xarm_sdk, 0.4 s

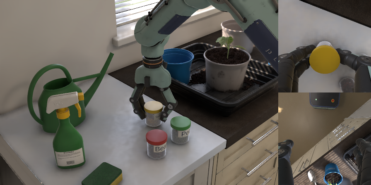R 531 29 309, 0 0 -100, 0 100 0, 152, tips 0 -92 177, 15 90 178, -15 90 178. L 479 651 37, 0 0 -100, -38 -92 0, 45, tips 0 36 177, 15 -31 178, -15 -31 178. Camera -449 607 654, 86 8 -50, 8 -100 -3
right.set_servo_cartesian([531.1, 29.0, 309.2, -179.9, 0.0, 179.9])
right.set_gripper_position(850)
right.move_thumb(0.0, -91.8, 176.7)
right.move_index(15.2, 90.1, 178.2)
right.move_middle(-15.2, 90.1, 178.2)
left.set_servo_cartesian([478.8, 650.6, 36.7, -180.0, -0.2, -22.5])
left.set_gripper_position(249)
left.move_thumb(0.0, 35.9, 176.5)
left.move_index(15.2, -31.2, 178.2)
left.move_middle(-15.2, -31.1, 177.9)

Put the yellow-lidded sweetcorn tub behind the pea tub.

right.set_servo_cartesian([531.1, 28.9, 309.2, -180.0, 0.0, 179.9])
left.set_servo_cartesian([479.2, 649.9, 34.0, -180.0, -0.2, -22.5])
left.set_gripper_position(262)
left.move_thumb(0.0, 37.0, 176.5)
left.move_index(15.2, -32.2, 178.2)
left.move_middle(-15.2, -32.2, 178.0)
